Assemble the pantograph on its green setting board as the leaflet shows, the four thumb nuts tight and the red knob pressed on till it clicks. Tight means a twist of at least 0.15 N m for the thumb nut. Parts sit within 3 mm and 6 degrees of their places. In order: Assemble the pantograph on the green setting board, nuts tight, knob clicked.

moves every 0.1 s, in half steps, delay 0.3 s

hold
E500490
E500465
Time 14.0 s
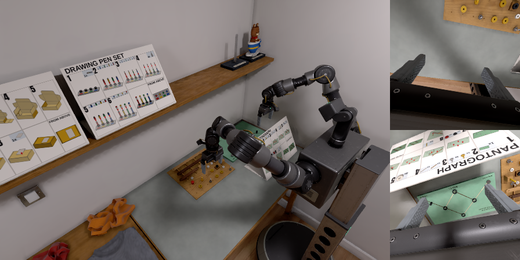C536 R609720566500600500422500437110e671627545 L514726467500600500578500563110e541640411

E500433
E500408
E500403
E500420
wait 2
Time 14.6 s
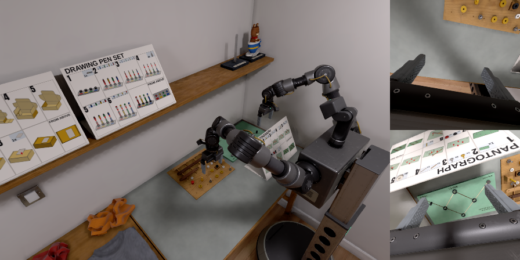C536 R609720566500600500422500437110e671627545 L514726467500600500578500563110e541640411

hold
hold
hold
hold
hold
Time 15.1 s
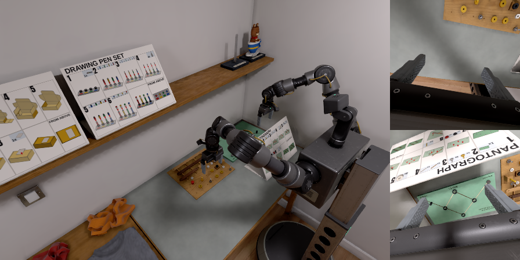C536 R609720566500600500422500437110e671627545 L514726467500600500578500563110e541640411

E500505
E500524
E500556
E500591
E500618
E500631
E500628
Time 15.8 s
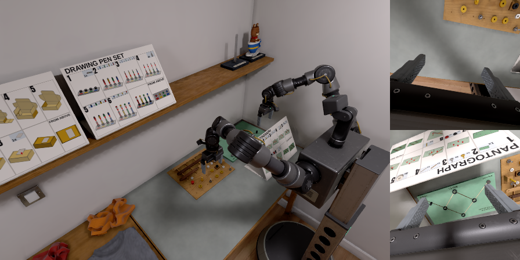C536 R609720566500600500422500437110e671627545 L514726467500600500578500563110e541640411

E500609
E500575
hold
hold
hold
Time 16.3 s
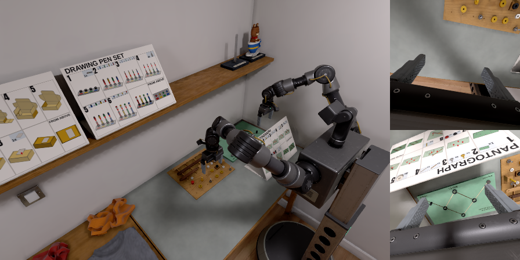C536 R609720566500600500422500437110e671627545 L514726467500600500578500563110e541640411

hold
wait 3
E508497
E528490
E558479
E591468
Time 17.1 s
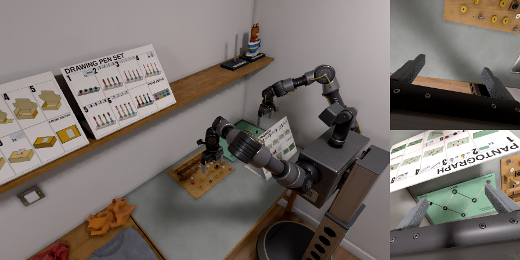C536 R609720566500600500422500437110e671627545 L514726467500600500578500563110e541640411

E621457
E644449
E657444
E661442
E654445
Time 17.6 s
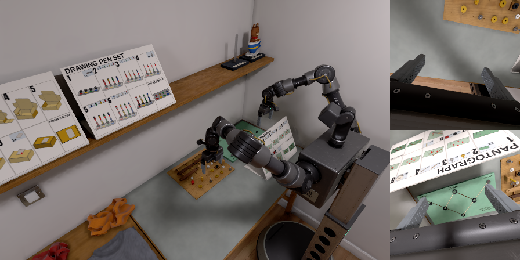C536 R609720566500600500422500437110e671627545 L514726467500600500578500563110e541640411

E636451
E610460
E578472
hold
hold
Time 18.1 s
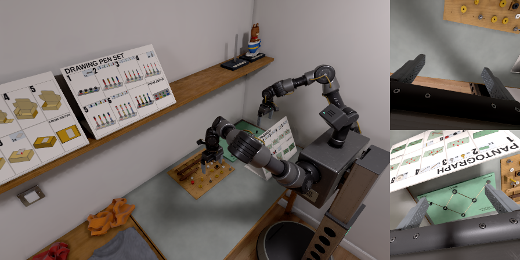C536 R609720566500600500422500437110e671627545 L514726467500600500578500563110e541640411

hold
hold
hold
hold
hold
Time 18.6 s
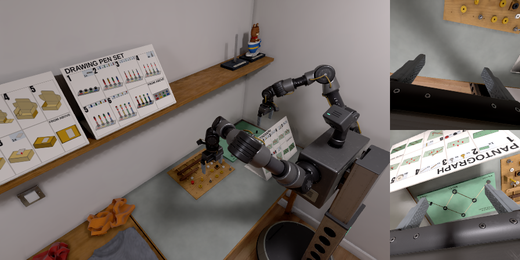C536 R609720566500600500422500437110e671627545 L514726467500600500578500563110e541640411

R500500500500522500495
R500500500500548500489
R500500500500578500500e507516535
R500500500500600500492e508526553
R502500501500614500500e507538563
R502500501500616500494
R502500501500616500500
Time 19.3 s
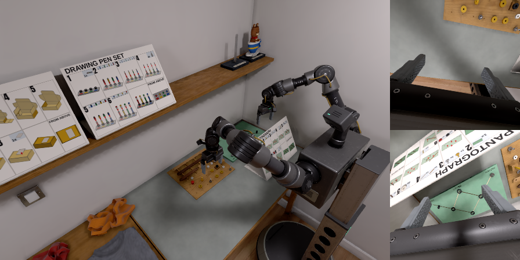C536 R608720566500600500405500469094e672630551 L514726467500600500578500563110e541640411

R500500500500616500495
R501500498500616500500
R500500500500616500494
R500500500500616500500
R500502500500612500495
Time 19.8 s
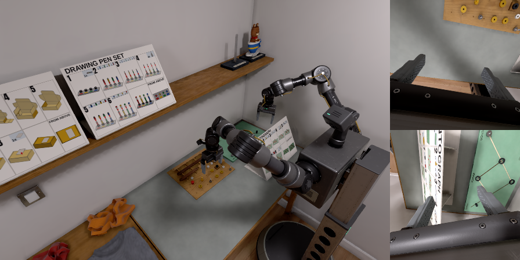C536 R609720567500600500422500562083e673637560 L514726467500600500578500563110e541640411

R500500500500594500500
R500500500500570500500
R501498498500540500500
hold
R500500500
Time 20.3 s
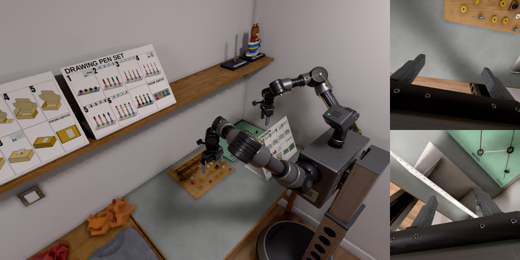C536 R609720567500600500499500600072e672641565 L514726467500600500578500563110e541640411

hold
hold
R501500498500504500500
R504500497500512500503
R507500495500522500500
R511500492500530500494e508496502
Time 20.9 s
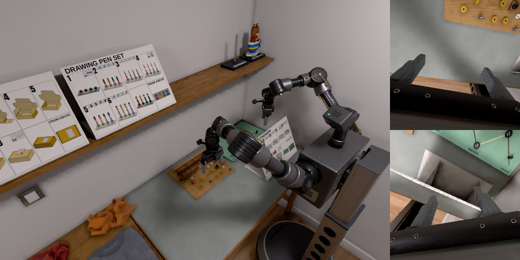C536 R609720567500600500511500599072e672641565 L514726467500600500578500563110e541640411

R513502491500536500500
R514500489500540500500
R514502489498540499500e511494501
R512500490498540499500
R513500491500540500500e511490496
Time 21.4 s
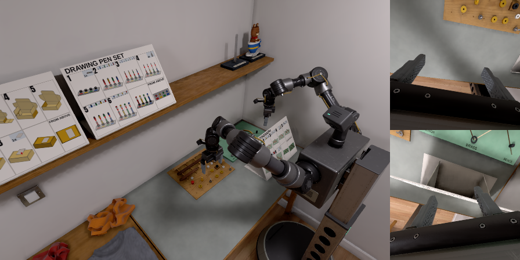C536 R611720565500600500533500594068e674642566 L514726467500600500578500563110e541640412

R512500488500540500497
R514500489500540500507
R512502488500540500500
R513502491500540500500
R512502490500540500500e510496503
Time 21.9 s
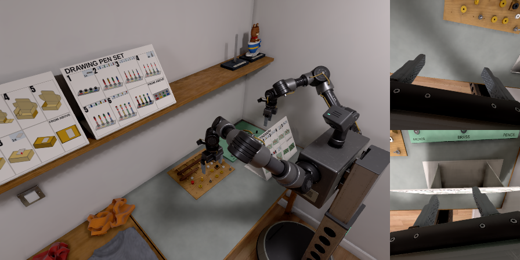C536 R614720562500600500563500578065e677640567 L514726467500600500578500563110e541640411

R513500491500540500500
R514500489500540500497
R513500491500540500500
R512502490500540500496e509496500
R512502490500540500500
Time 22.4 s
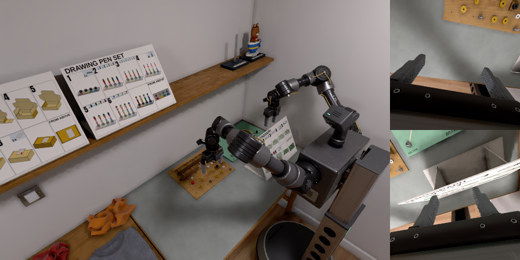C536 R617721560500600500585500552065e679640568 L514726467500600500578500563110e540640412

R514500489498540499500
R514500489498540499500
R513502491500540500500
R512502490500540500500e508500502
R512502490500540500496e511492496
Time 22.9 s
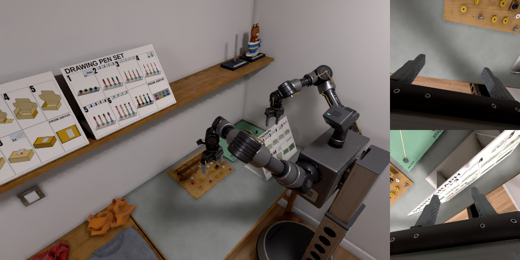C536 R620721557500600500598500520061e682641570 L514726467500600500578500563110e541640411

R512502488500540500500
R512500488500540500500
R513500491500540500500
R512500493500538500500
R512502490500538500500
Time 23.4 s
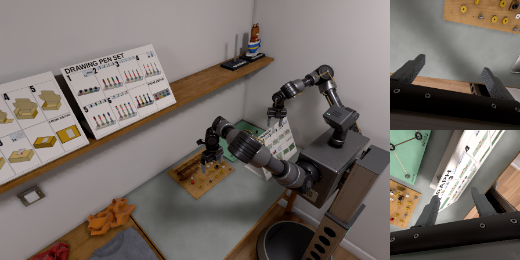C536 R623721555500600500599500486057e684640570 L514726467500600500578500563110e541640411

R512502488498540499497
R512500488498540499507e508498502
R513500491500540500500e511490496
R513502491500540500500
R514502489500540500500
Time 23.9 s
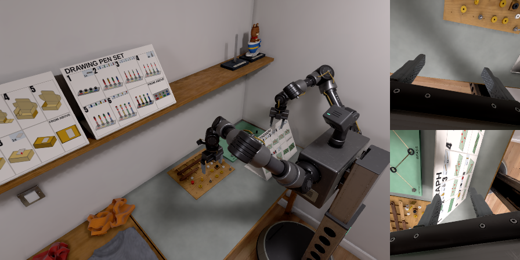C536 R626722552500600500589500454054e685641572 L514726467500600500578500563110e541640411

R514502489500540500500
R513500491500540500497
R512500490500540500500
R512500490498540499496e507498499
R513502491498538499500
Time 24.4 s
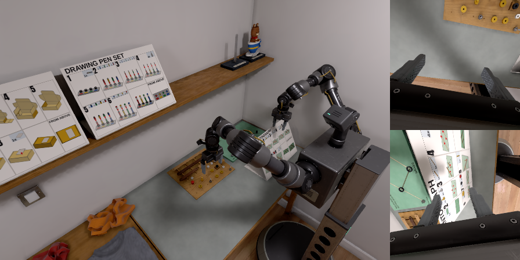C536 R629722550500600500568500427054e687641572 L514726467500600500578500563110e540640411

R513502491500536500500
R510500494500528500500
R506500496500518500500
R502500496500508500500
hold
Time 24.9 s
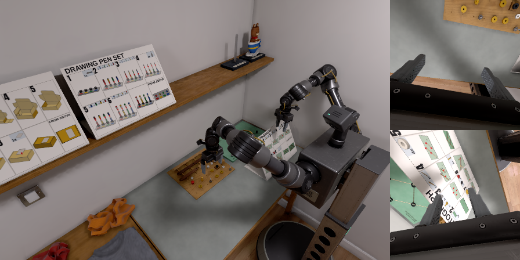C536 R632722548500600500541500409050e689641573 L514726467500600500578500563110e541640411

hold
hold
hold
B500500502
B500500507
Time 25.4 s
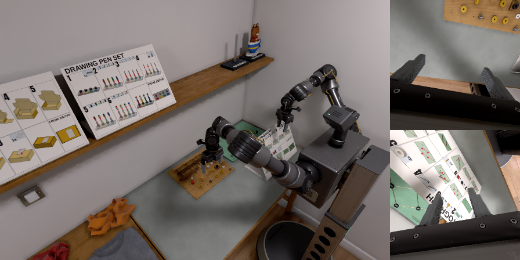C536 R632722547500600500536500407050e689641573 L514726467500600500578500563110e541640411

B500500515
B500500524
L499500497 B500500532
B500500539
R498498499 L500500496 B500500546
B500500553
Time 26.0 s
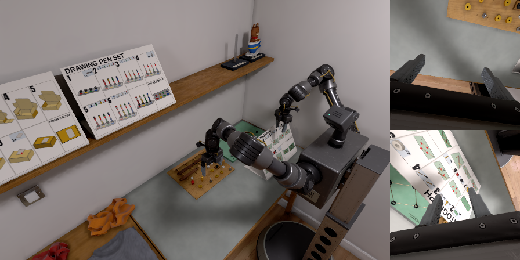C536 R628723545500600500541500409050e681641573 L513726460500600500575500567110e543640403

B500500560
R500500497 B500500565
B500500571
B500500576
B500500579
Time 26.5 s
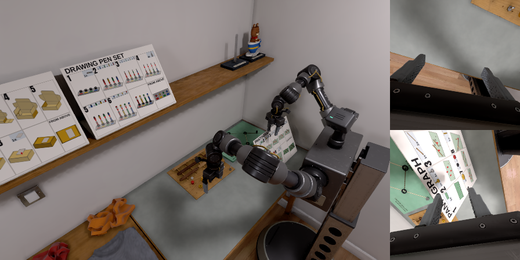C536 R611722536500600500557500418050e657641573 L514726430500600500561500579110e555640379

L501498499 B500500583
B500500585
B500500587
R500500500 L502500499 B500500588
B500500588
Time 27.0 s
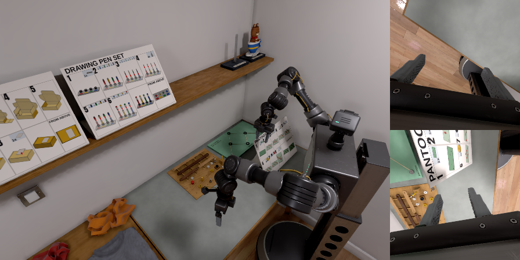C536 R589722515500600500578500437050e623641564 L526726387500600500537500593110e580640349

B500500588
B500500586
B500500585
B500500581
B500500578
